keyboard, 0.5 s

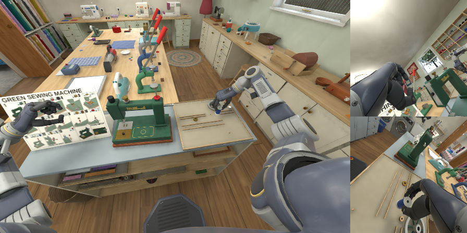R 269 509 496, 0 100 0, -100 0 -2, 21, tips 16 28 124, 24 65 125, 7 63 126, -10 41 57, -22 42 51. L -451 352 322, 68 41 61, -29 91 -29, 12, tips 17 -28 106, 17 -66 108, 6 -43 74, -10 -40 66, -21 -39 59. Base. Head -11 50. Camera 625, 0 77 64, 100 0 0

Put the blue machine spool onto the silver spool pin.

R> a57 r85 s12 x15 thumb -1 1 -1 ring 0 2 -2
